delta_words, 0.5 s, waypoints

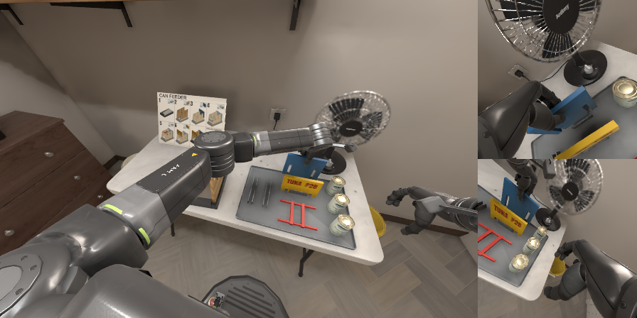R 428 421 191, 0 100 0, 28 0 96, 68, tips 15 6 124, 24 88 126, 7 89 125, -10 40 66, -21 39 60. L 278 489 468, 0 100 0, -35 0 -94, 7, tips 16 -34 125, 22 -57 127, 3 -55 125, -10 -40 66, -21 -39 59. Base. Head 20 43. Camera 646, -1 71 70, 100 2 0

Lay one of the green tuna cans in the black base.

R left 29 down 19 away 20 tipaway 0 close 1t500500500i500501500m500500500r500500500l501500500 L left 87 up 77 away 23 ccw 1 close 7t499485495i499507498m501509495r500500500l500500500
